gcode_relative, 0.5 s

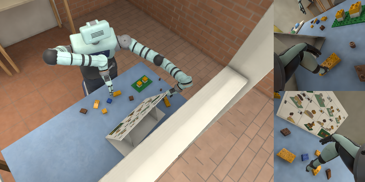R 484 2 146, 0 0 -100, 100 0 0, 81, tips 13 -10 103, 18 89 104, 3 89 105. L 642 391 58, -1 -1 -100, 3 100 -1, 48, tips 13 -9 105, 17 -69 105, 4 -70 105. Camera 1169 -124 1156, -50 24 -83, 36 93 6

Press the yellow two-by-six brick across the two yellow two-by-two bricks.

T1 G91 G1 X0.0 Y-0.1 Z0.0
T2 G91 G1 X2.2 Y-0.4 Z-13.8 A0.0 B0.0 C0.0 S48.3
